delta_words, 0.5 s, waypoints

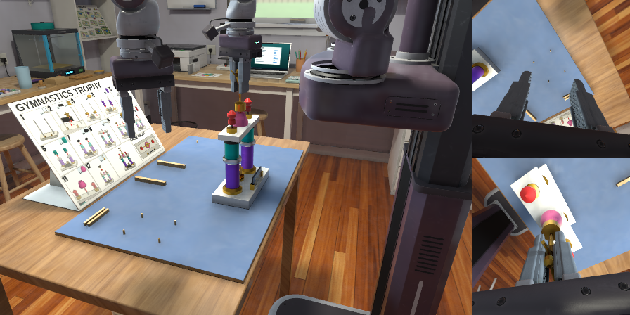R 9 179 842, 0 100 0, -77 0 64, 13. L -157 195 582, 0 100 0, -90 0 -43, 53. Base. Camera 471, 0 40 92, 100 0 0

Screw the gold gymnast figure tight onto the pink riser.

R right 1 down 4 tipaway 0 close 13 L right 0 tipaway 0 B500500500
